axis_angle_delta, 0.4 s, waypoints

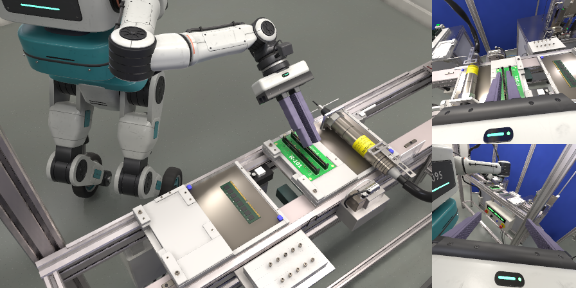R 360 -98 209, 10 93 -34, 99 -7 10, 128. L 297 679 69, 57 58 -58, 70 -71 -1, 14. Camera 935 591 747, -64 -13 -75, -21 98 1

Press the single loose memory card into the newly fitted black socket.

right position: 0.0 0.0 0.0
left position: 2.3 -1.9 0.7; rotation: -0.01 0.84 -0.54 16.2; gripper: 6.9
